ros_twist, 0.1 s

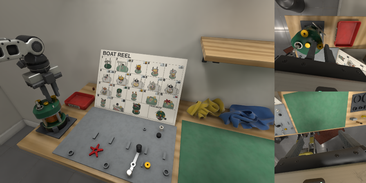R 370 -330 362, 0 0 -100, 0 -100 0, 110. L 482 468 139, 0 0 -100, 95 -30 0, 26. Base. Head 13 36. Camera 125 20 481, 79 18 -58, 23 -97 0

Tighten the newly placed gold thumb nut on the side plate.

right_twist: {linear: {x: 0.000, y: 0.000, z: 0.000}, angular: {x: 0.00, y: 0.00, z: 0.00}}
right_gripper: {position: 0.110}
left_twist: {linear: {x: 0.002, y: -0.001, z: -0.004}, angular: {x: 0.00, y: 0.00, z: 2.20}}
left_gripper: {position: 0.026}
cmd_vel: {linear: {x: 0.000, y: 0.000}, angular: {z: 0.00}}
head: {pan: 0.00, tilt: 0.00}
